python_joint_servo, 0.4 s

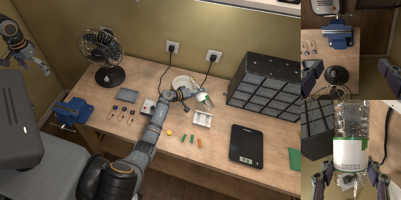R joints 32 1 59 -71 -52 7, 720 -399 118, 61 -76 -24, 12 38 -92, 58. L joints 2 139 116 137 -73 17, 402 338 354, 0 0 -100, 0 100 0, 106. Torso joints 792. Camera 14 -331 971, 54 18 -82, 32 -95 0
right.servo_j([0.565, 0.021, 1.024, -1.232, -0.911, 0.127])
right.gripper.move(0.058)
left.servo_j([0.035, 2.427, 2.022, 2.384, -1.266, 0.304])
left.gripper.move(0.106)
torso.move(0.792)

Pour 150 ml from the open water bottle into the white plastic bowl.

right.servo_j([0.598, 0.008, 0.965, -1.267, -0.910, 0.094])
right.gripper.move(0.049)
left.servo_j([0.036, 2.423, 2.023, 2.382, -1.269, 0.305])
